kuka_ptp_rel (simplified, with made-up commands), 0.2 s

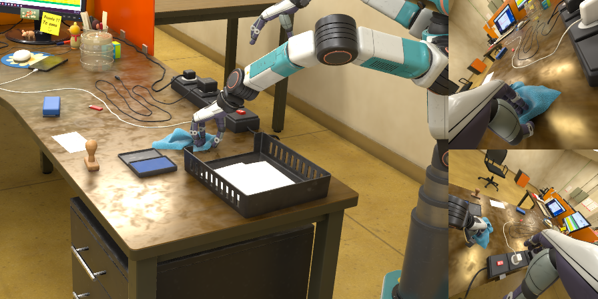R joints 122 13 -86 97 -105 92 -97, 547 79 271, 0 0 -100, 100 0 0, 93, tips 15 -10 122, 21 103 119, 4 105 123, -13 105 119, -28 101 98. L joints -53 141 32 89 83 -22 49, 672 258 16, -1 1 -100, -99 17 1, 23, tips 15 -27 122, 21 -65 123, 4 -66 123, -12 -63 120, -28 -64 108. Torso joints 244. Camera 160 2120 858, 22 -89 -41, -96 -26 5

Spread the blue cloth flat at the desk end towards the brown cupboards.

R: PTP_REL {A1 -0.05, A2 0.09, A3 -0.02, A4 0.02, A5 0.00, A6 -0.03, A7 -0.03}
L: PTP_REL {A1 -0.15, A2 0.14, A3 0.01, A4 -0.09, A5 -0.10, A6 0.05, A7 0.15}
L: GRIP(15.2)
L: SET_thumb({thumb_x 0.1, thumb_y -2.6, thumb_z -0.1})
L: SET_index({index_x 0.0, index_y 2.9, index_z -0.5})
L: SET_middle({middle_x 0.0, middle_y 3.6, middle_z -0.4})
L: SET_ring({ring_x 0.0, ring_y 3.6, ring_z 0.0})
L: SET_little({little_x 0.4, little_y 5.0, little_z -0.9})
